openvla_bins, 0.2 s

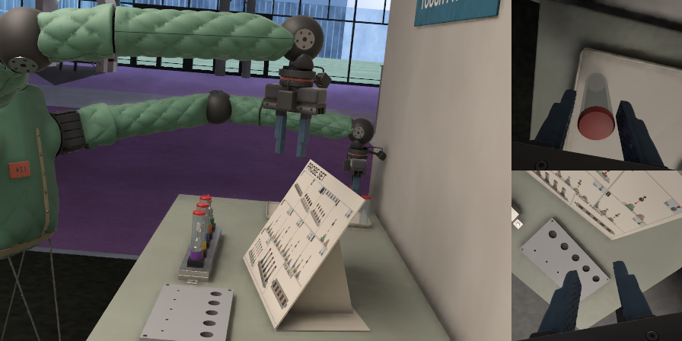R 67 -42 1282, -8 98 19, 87 16 -46, 34. L 328 75 2226, -8 98 18, -4 18 -98, 42. Base. Camera 1375, 8 -98 -19

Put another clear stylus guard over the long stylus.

128 128 128 128 128 128 79 128 128 128 128 128 128 5 128 128 128
